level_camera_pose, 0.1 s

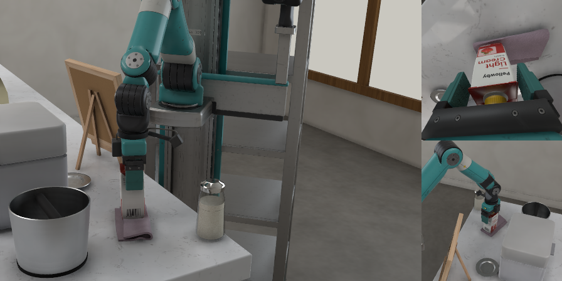R -158 501 1188, 0 100 0, 20 0 -98, 80. Camera 1524, 2 32 95, 100 -5 0
R461625547500600500520500402080

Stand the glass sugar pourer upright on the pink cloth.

hold
